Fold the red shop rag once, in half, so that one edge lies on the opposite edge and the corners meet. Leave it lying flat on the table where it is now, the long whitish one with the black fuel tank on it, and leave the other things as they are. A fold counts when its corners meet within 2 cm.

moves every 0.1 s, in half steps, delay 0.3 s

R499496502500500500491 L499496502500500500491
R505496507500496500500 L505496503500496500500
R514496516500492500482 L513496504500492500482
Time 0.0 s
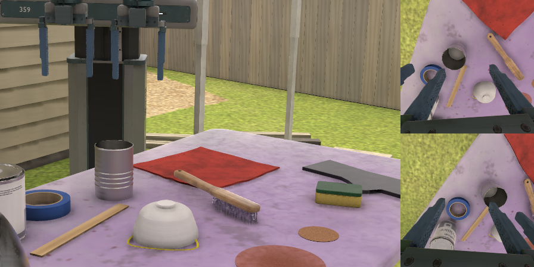C513 R436554593500600500600500502080e429491618 L473554590500600500600500502080e472491616

R524496528500486500500 L524496505500486500500
R532496538500482500485 L530496506500482500484
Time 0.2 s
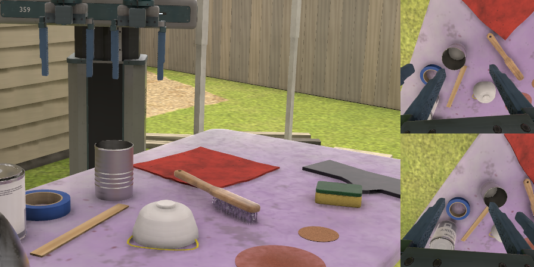C513 R436554594500600500600500503080e429491618 L473554590500600500600500504080e472491616

R535496542500480500500 L537496507500480500500
R533496541500478500491 L539496508500478500491
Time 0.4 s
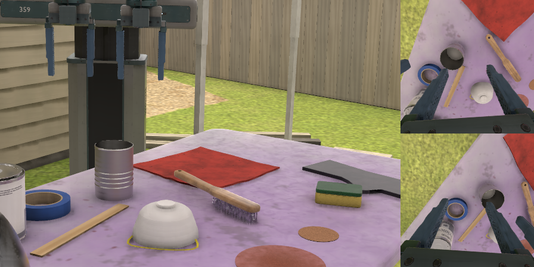C513 R438554595500600500600500506063e430491619 L475554591500600500600500507064e473491616

R533496541500478500500 L539496508500478500500
R535496542500478500491 L539496508498478499491
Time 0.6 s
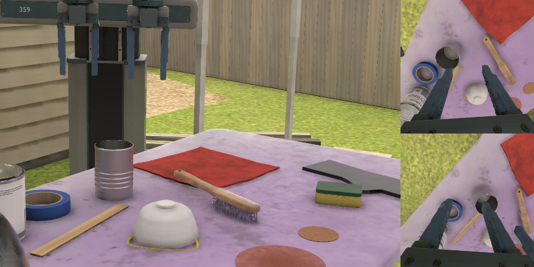C513 R443554601500600500599500516054e434491625 L480554591500600500599500516054e478491617

R535496542500478500500 L538496510498478499500
R536496544500478500491 L535496510500478500491
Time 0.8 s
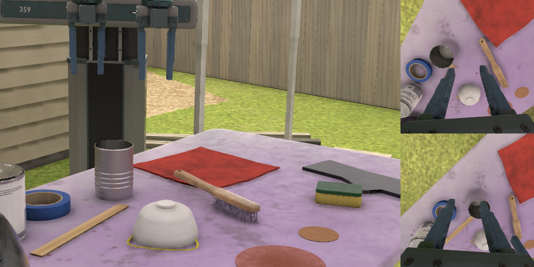C513 R445554604500600500598500522045e436491627 L483554592500600500597500522045e480491617

R533496545501478498500 L535496510500478500500
R533496545501478498500 L537496511500478500500
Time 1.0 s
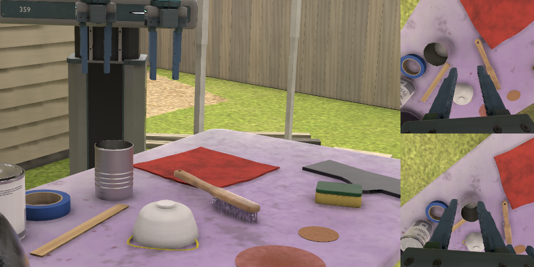C513 R450554610499600500595500532036e441491633 L488554593500600500595500532036e485491618

R532496544500478500500 L535496510500478500500
R532496544500478500500 L537496511500478500500
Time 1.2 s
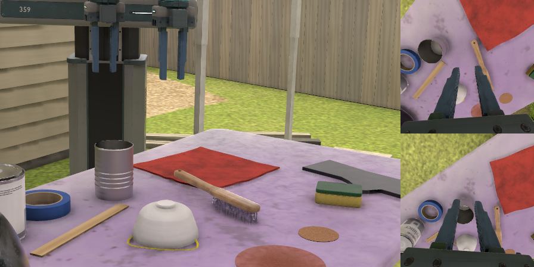C513 R453554613499600500592500538027e443491635 L491554594500600500592500538027e487491619

R530496544500478500500 L536496513500478500500
R527496545500478500500 L533496514501476498500
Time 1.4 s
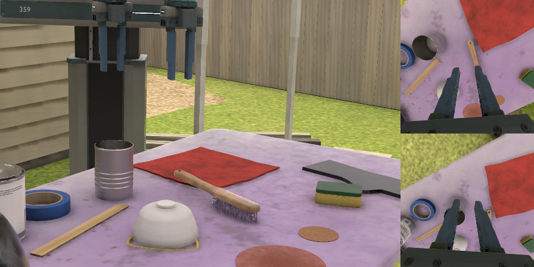C513 R457554618500600500589500546027e445491640 L495554595500600500589500546027e490491620

R521496539500480500500 L530496512501480498500
R515496532501484498500 L523496511500486500500
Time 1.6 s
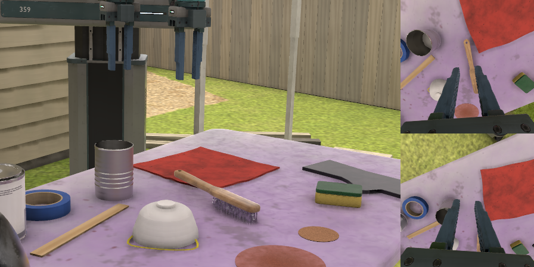C513 R461554624500600500584500555027e450491646 L500554596499600500584501555027e496491621

R508496520501490498500 L513496509500490500500
R502496510 L505496504
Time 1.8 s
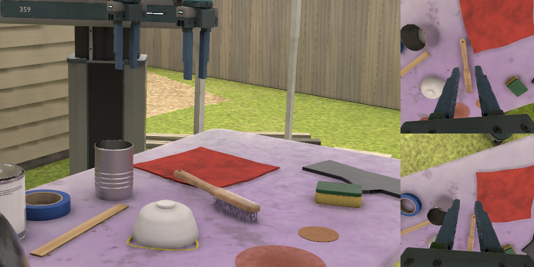C513 R463554627499600500580500560027e451491648 L503554597500600500580500561027e497491622

hold
hold
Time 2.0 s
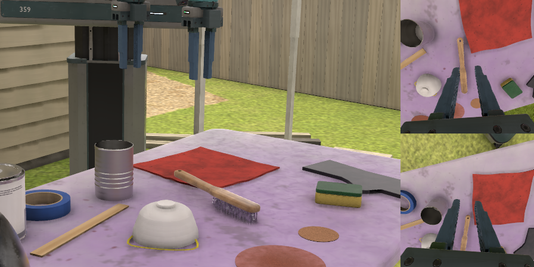C513 R465554630500600500577500564027e452491652 L505554598500600500577500564027e500491623

hold
hold
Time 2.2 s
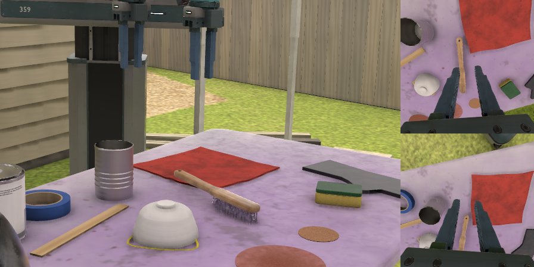C513 R465554631500600501576500565027e452491652 L506554598500600500576500565027e500491623

hold
R498496504
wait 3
R504496511498496499500 L506496505498496499500
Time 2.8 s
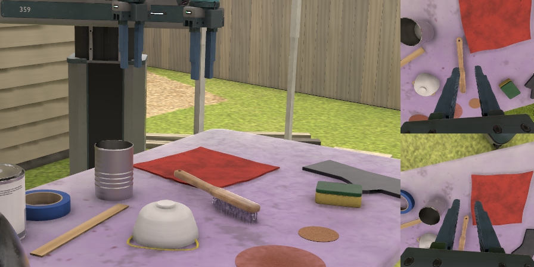C513 R465554631500600501576500565027e452491653 L506554598500600500576500565027e500491623

R508496520498490499500 L514496507498490499500
R514496531500484500500 L522496509500486500500
R515496537500482500500 L525496508500484500500
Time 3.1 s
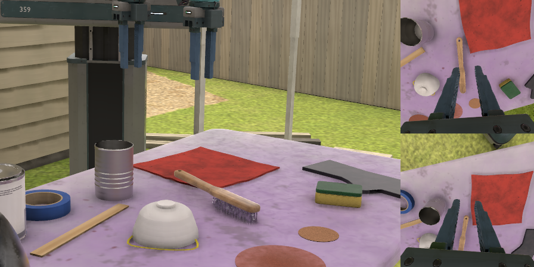C513 R465554631500600501576500565027e452491653 L506554598500600500576500565027e500491623

R514496531500486500500 L521496508500486500500
R508496524500490500500 L516496508500488500500
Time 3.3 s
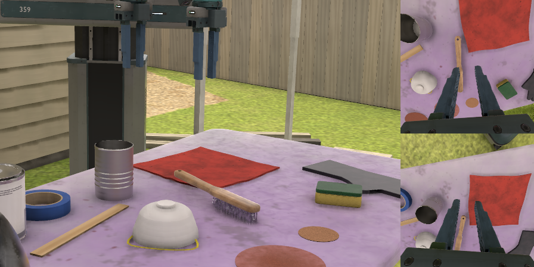C513 R467554634500600500571500570027e454491656 L509554599500600500572500570027e503491624

R505496513500494500500 L509496504
hold
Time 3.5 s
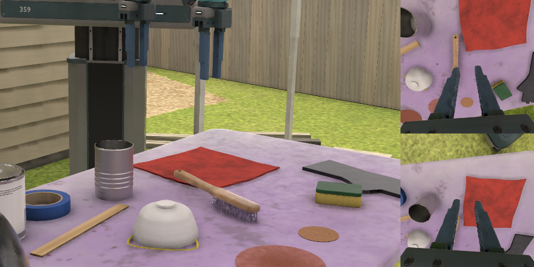C513 R468554638500600500567500574027e455491659 L511554600500600500568500574027e505491625

hold
hold
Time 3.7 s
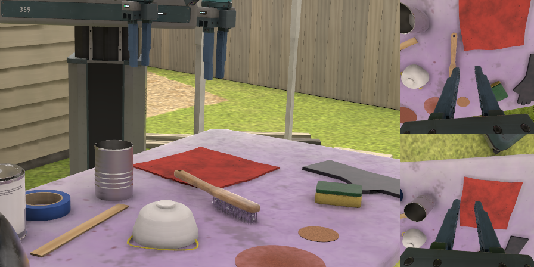C513 R469554639500600500566500575027e455491660 L513554600500600500566500575027e506491625

hold
hold
L496496503
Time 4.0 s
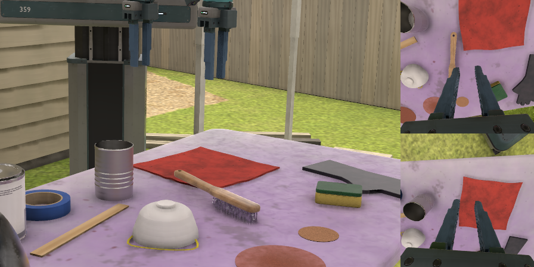C513 R469554639500600500565500576027e456491661 L513554600500600500566500575027e506491625

hold
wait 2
R498498504 L499498502
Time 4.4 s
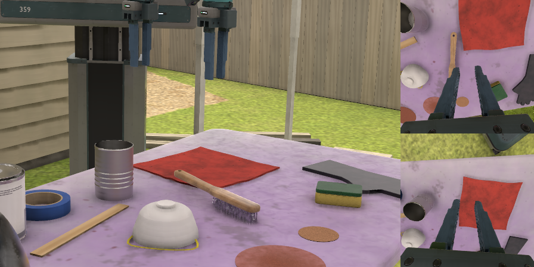C513 R469554639500600500565500576027e456491661 L512554600500600500566500575027e506491625

R498504504e500508500 L499504502e500508500
R499514502e501518498 L498514504e500518500
R499526502e501528498 L499524502e500528500
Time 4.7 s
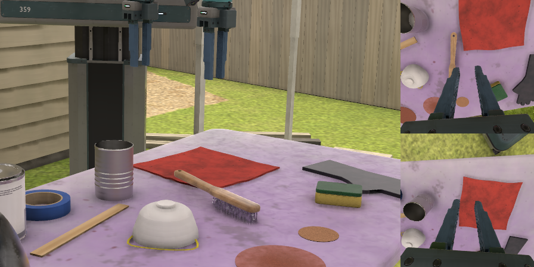C513 R469554639500600500566500576027e455491661 L512554600500600500566500575027e506491625

R497536501e501538498 L499534502e500538500
R497544501e501542498 L499544502e500542500
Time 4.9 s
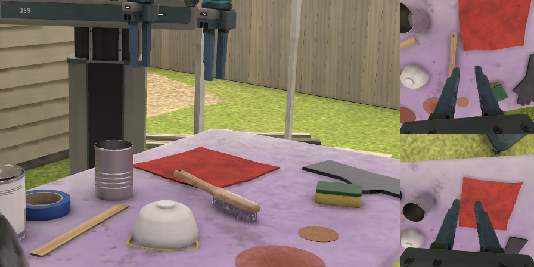C513 R469556639500600500566500576027e455493661 L512556600500600500566500575027e506493625

R499552502e501544498 L499550502e500544500
R499554502e501544498 L499552502e500544500
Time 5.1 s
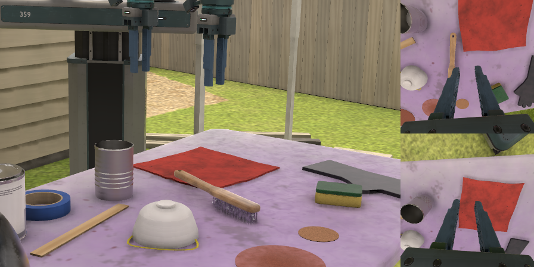C513 R469559639500600500566500576027e455495661 L512559600500600500566500575027e506495625

R499554502e501544498 L497552501e500544500
R499554502e501544498 L497554501e500544500
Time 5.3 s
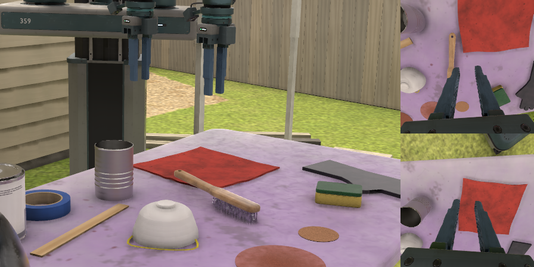C513 R469565639500600500566500576027e455502661 L512565600500600500566500575027e506502625

R499554502e501544498 L499554502e500544500
R499554502e501544498 L498552504e500544500
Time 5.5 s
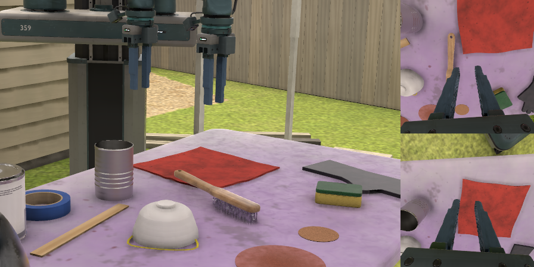C513 R469569639500600500566500576027e455505661 L512569600500600500566500575027e506505625

R499552502e501544498 L498552504e500544500
R497552501e500544500 L497552501e500544500
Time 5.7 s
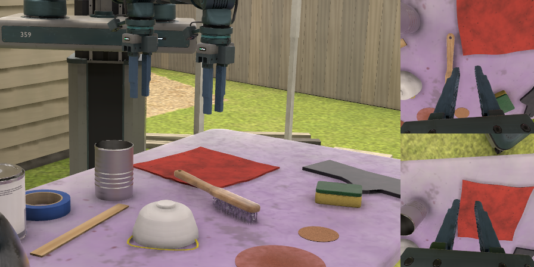C513 R469575639500600500566500576027e456512661 L512575600500600500566500575027e506512625

R497552501e500544500 L499552502e501544498
R499554502e500544500 L499554502e501544498
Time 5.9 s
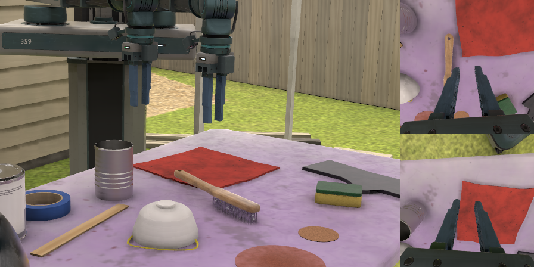C513 R469580639500600500566500576027e456517661 L512580601500600500566500575027e506517625

R499554502e500544500 L499552502e501544498
R499554502e500544500 L499554502e501544498
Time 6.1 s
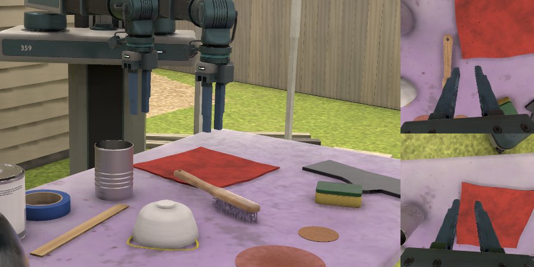C513 R469584639500600500566500576027e456519661 L512584600500600500566500575027e506519625

R499552502e500544500 L499552502e501544498
R499554502e500544500 L499554502e501544498
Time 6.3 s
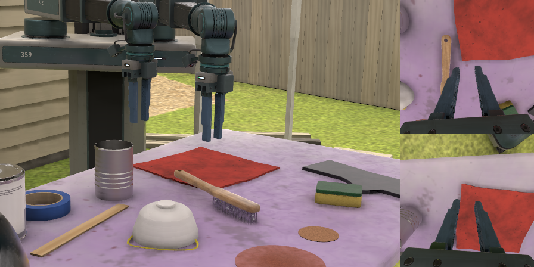C513 R469590639500600500566500576027e456527661 L512590600500600500566500575027e506527625

R499552502e500544500 L497552501e501544498
R497554501e500544500 L497554501e501544498
